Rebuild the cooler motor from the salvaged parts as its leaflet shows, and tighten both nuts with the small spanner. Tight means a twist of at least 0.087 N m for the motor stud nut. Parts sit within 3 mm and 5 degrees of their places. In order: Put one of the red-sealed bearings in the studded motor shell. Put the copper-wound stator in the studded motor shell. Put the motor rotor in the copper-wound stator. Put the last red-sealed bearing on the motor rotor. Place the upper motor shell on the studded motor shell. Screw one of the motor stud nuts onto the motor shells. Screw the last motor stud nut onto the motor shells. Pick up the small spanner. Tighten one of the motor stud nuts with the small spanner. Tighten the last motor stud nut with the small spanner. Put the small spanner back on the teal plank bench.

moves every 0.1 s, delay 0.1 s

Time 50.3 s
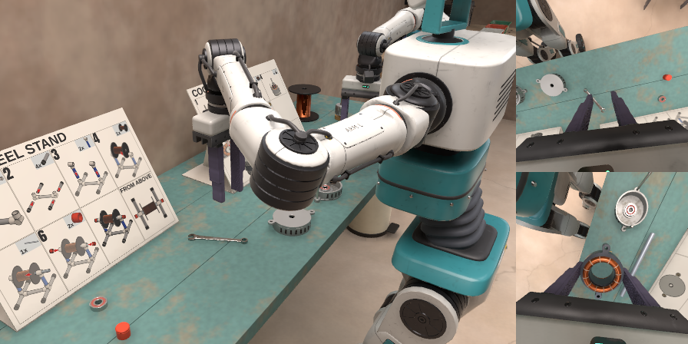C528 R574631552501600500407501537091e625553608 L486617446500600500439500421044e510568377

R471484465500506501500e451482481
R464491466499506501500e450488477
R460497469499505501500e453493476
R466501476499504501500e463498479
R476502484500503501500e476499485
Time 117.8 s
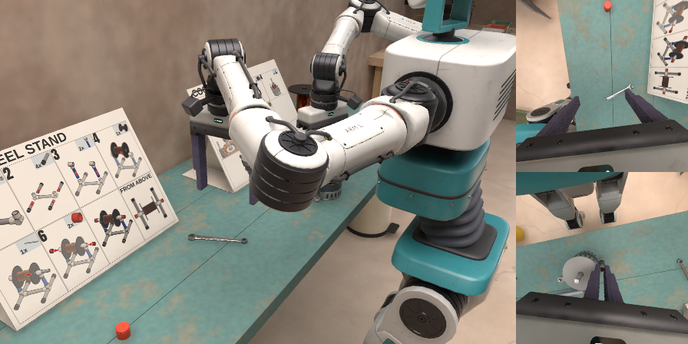C528 R540636510500600500414500448009e571548575 L486617446500600500411500547108e510568378

R500501500499555500500e502489496
R500501500499555500500
R500501500500555500500
R500501500500556500500
R500501500500556500500
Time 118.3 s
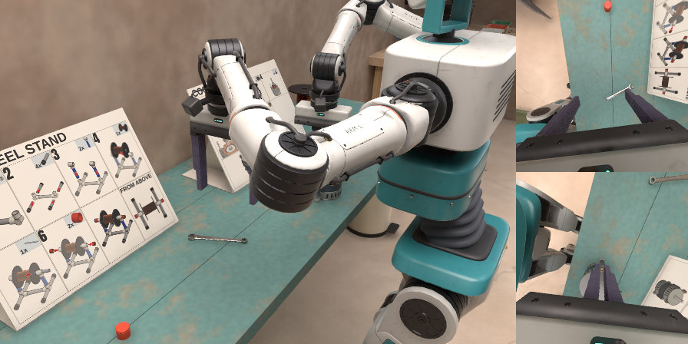C528 R540636510500600500412500548009e572543573 L486617446500600500411500547108e510569378

R500501500500555500500e502485491
R500501500500555500500
R500501500500555500500
R500501500500555500500
R500501500500555500500
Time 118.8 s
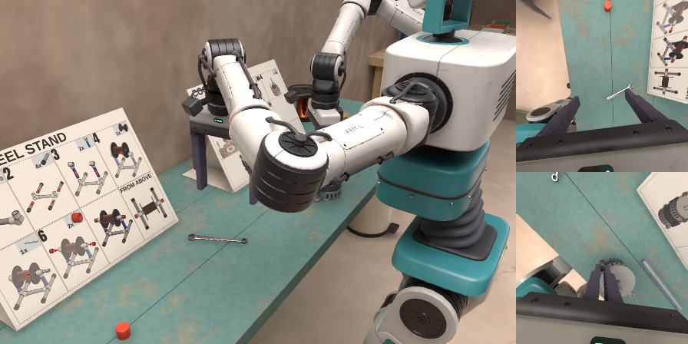C528 R540636510500600500498500600009e573535568 L486617446500600500411500547108e510569378

R500501500500555500500e503483486
R500501500500555500500
R500501500500554500500
R500501500500550500500
R500501500500542500500
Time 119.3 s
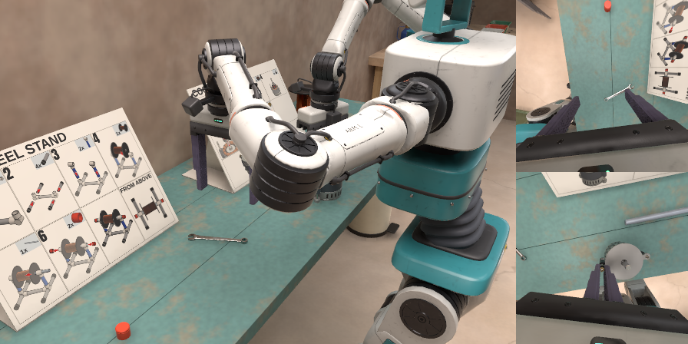C528 R540636510500600500585500553009e575527561 L486617446500600500411500547108e510568378

R500501500500524500500
R500501500500508500500
hold
hold
R500501500500499500506
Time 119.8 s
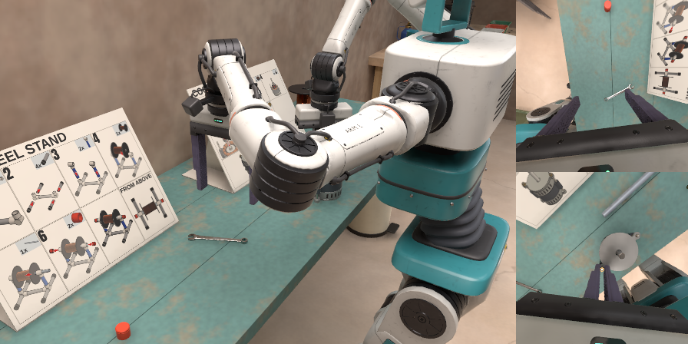C528 R540637510500600500599500515009e576523557 L486617446500600500411500547108e510568378

hold
hold
hold
R500500500500496500500
R500499500500482500500
R500500500501466499500
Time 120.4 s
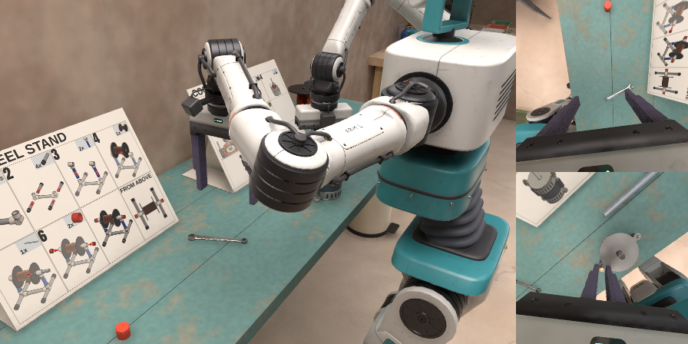C528 R540637510500600500598500521015e576523558 L486617446500600500411500547108e510568378

R500500500501454499500
R500500500500448500500
R499500500499445500500
R500500500500445500500
R500500500500445500500e497513510
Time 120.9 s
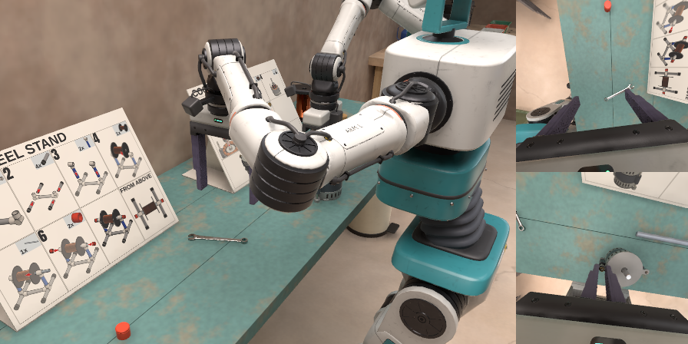C528 R540637510501600500543500590015e574531565 L486617446500600500411500547108e510568378

R500500500500445500500
R500500500500445500500
R500501500500445500500
R500501500500445500500
R500500500500444500500
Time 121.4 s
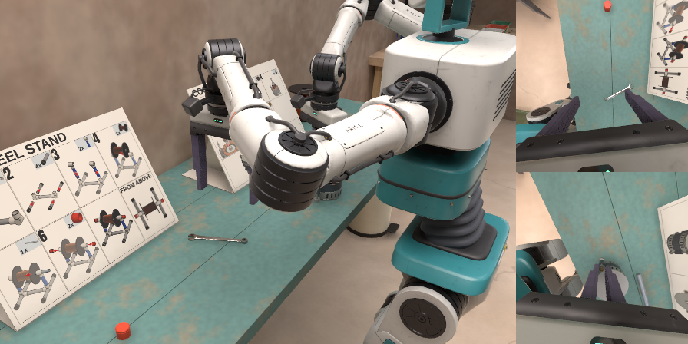C528 R540637510500600501444500583015e572539570 L486617446500600500411500547108e510568378

R500500500500444499500e499511506
R500500500500445499500
R500500500500445500500
R500500500500445500500
R500500500500445499500e498510503
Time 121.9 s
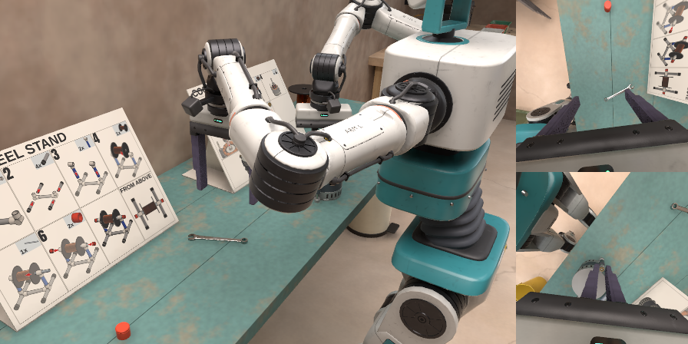C528 R540637510500600500400500492015e571546574 L486617446500600500411500547108e510569378

R500500500500445500500
R500500500500445500500
R500500500500445500500
R500500500500445500500e499506501
R500501500500444499500
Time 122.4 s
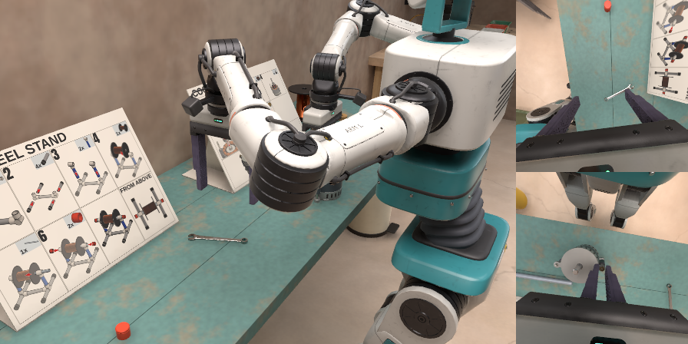C528 R540637510500600500457500410015e571552576 L486617446500600500411500547108e510568378

R500500499500444500500
R500500500500446500500
R500500500500451500500
R500500500500459500500
R500500500500475500500
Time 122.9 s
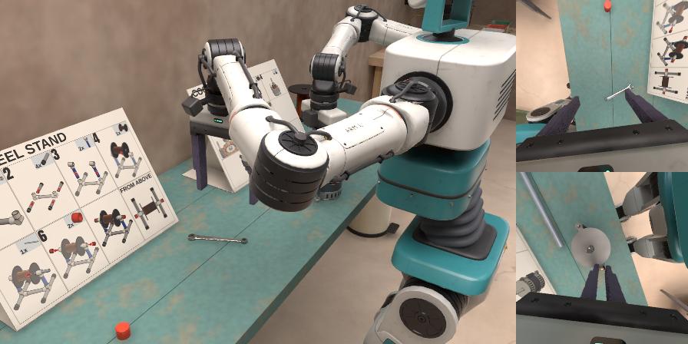C528 R540637510500600500551500414015e570556577 L486617446500600500411500547108e510568378

hold
hold
hold
R500500500500500500493
hold
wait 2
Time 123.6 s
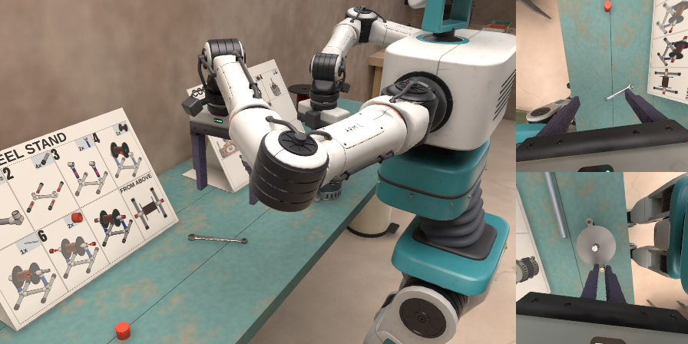C528 R540637510500600500563500422015e570557577 L486617446500600500411500547108e510568378

hold
hold
R500500500501510500500e500496499
R500500500501526500500
R500500500500540500500
R500500500500550501500e501490498
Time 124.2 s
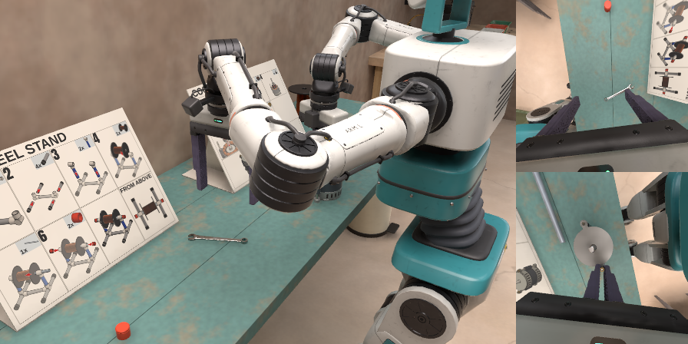C528 R540637510500600501548500412009e570556577 L486617446500600500411500547108e510568378

R500500500500554501500
R500500500500555500500
R500500500500555500500
R500500500500555500500
R500500500500556500500e501490497
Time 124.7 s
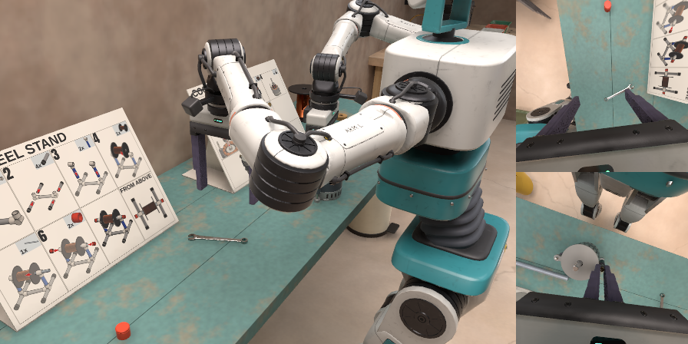C528 R540637510500600501452501412009e570552576 L486617446500600500411500547108e510568378

R500500500500556500500
R500500500500555501500
R500500500500555501500
R500500500500555500500e502488496
R500500500500555500500
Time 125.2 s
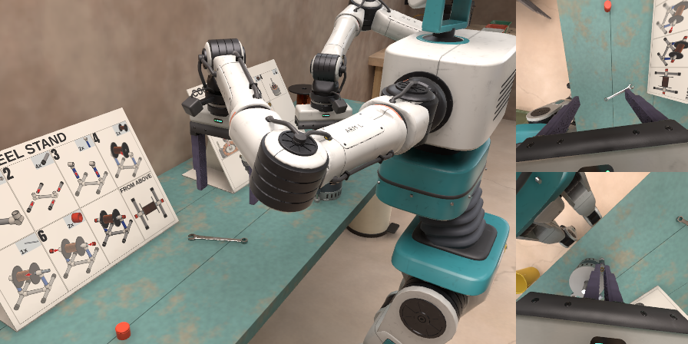C528 R540637510500600501400500497009e571547574 L486617446500600500411500547108e510568378

R500501500500556501500
R500501500500556501500
R500500500500555500500
R500501500500555500500e502486492
R500501500500555501500
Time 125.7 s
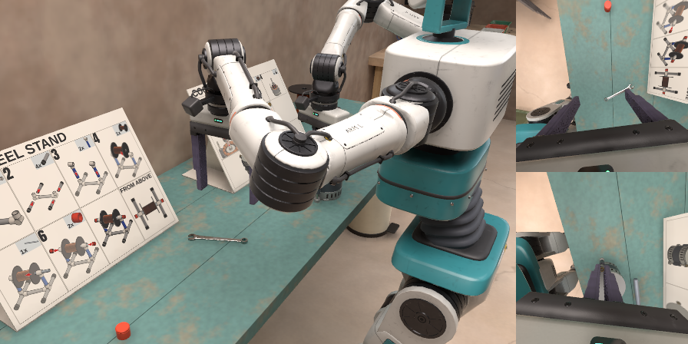C528 R540637510500600500448500585009e572541571 L486617446500600500411500547108e510568378

R500501500500555501500
R500501500500555500500
R500501500500555500500e502484486
R500501500500555500500
R500501500500555500500
